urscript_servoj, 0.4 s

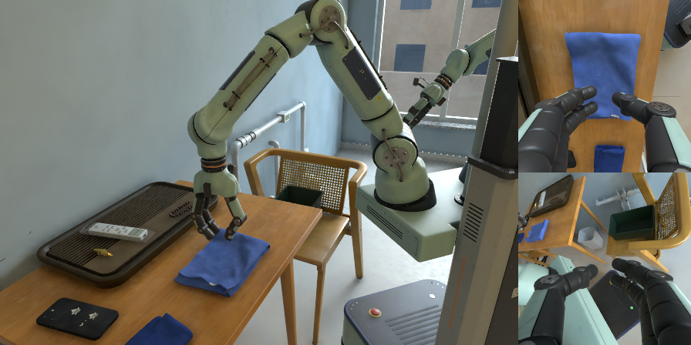R joints -86 -10 -66 146 12 32 42, 339 -31 960, 9 66 -75, 67 -60 -44, 21, tips 0 -23 176, 15 21 178, -15 21 178. L joints 61 10 -36 104 -5 57 -68, 36 735 858, 1 0 -100, -66 -75 0, 24, tips 0 24 177, 15 -22 177, -15 -23 178. Torso joints 399. Camera -782 873 1384, 87 -26 -41, -30 -95 -4
servoj([-1.4935, -0.1739, -1.1563, 2.5426, 0.2097, 0.5563, 0.7372]) # right
rq_move(219) # right
set_thumb([0.000, -0.023, 0.176]) # right
set_index([0.015, 0.021, 0.178]) # right
set_middle([-0.015, 0.021, 0.178]) # right
servoj([1.0731, 0.1661, -0.6298, 1.8121, -0.0811, 1.0024, -1.1950]) # left
rq_move(215) # left
set_thumb([0.000, 0.024, 0.177]) # left
set_index([0.015, -0.022, 0.177]) # left
set_middle([-0.015, -0.023, 0.178]) # left
set_torso([0.399])

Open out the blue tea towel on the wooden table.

set_thumb([0.000, -0.023, 0.177]) # right
servoj([1.2284, 0.2257, -0.5470, 1.7404, -0.0009, 1.0503, -1.7987]) # left
rq_move(213) # left
set_thumb([0.000, 0.025, 0.177]) # left
set_index([0.015, -0.023, 0.178]) # left
set_middle([-0.015, -0.023, 0.179]) # left
